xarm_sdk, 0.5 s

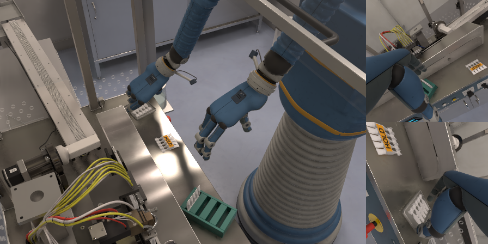R 724 -399 41, 16 -51 -85, 93 36 -3, 58, tips 26 17 198, 26 132 200, 11 71 104, -19 67 92. L 594 86 241, 0 0 -100, -100 0 0, 154, tips 26 17 196, 37 -167 198, 7 -168 200, -22 -169 194. Camera 1086 761 1155, -31 -62 -72, -89 45 0
right.set_servo_cartesian([724.2, -398.9, 40.9, -177.7, 32.0, 112.3])
right.set_gripper_position(321)
right.move_thumb(26.4, 17.4, 197.9)
right.move_index(26.2, 131.6, 199.6)
right.move_middle(11.1, 71.2, 104.1)
right.move_ring(-18.6, 67.0, 92.5)
left.set_servo_cartesian([594.1, 85.8, 241.0, 179.9, 0.1, -90.0])
left.set_gripper_position(850)
left.move_thumb(26.4, 17.3, 196.4)
left.move_index(37.1, -167.1, 198.5)
left.move_middle(7.1, -167.7, 199.6)
left.move_ring(-22.1, -168.5, 193.7)

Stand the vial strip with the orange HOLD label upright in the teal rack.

right.set_servo_cartesian([714.9, -393.3, 135.3, -177.7, 29.6, 112.1])
right.set_gripper_position(329)
right.move_thumb(26.4, 15.8, 197.8)
right.move_index(26.2, 132.8, 199.6)
right.move_middle(11.1, 70.1, 119.2)
right.move_ring(-18.6, 64.7, 105.8)
left.set_servo_cartesian([594.1, 85.8, 241.1, 180.0, 0.1, -90.0])
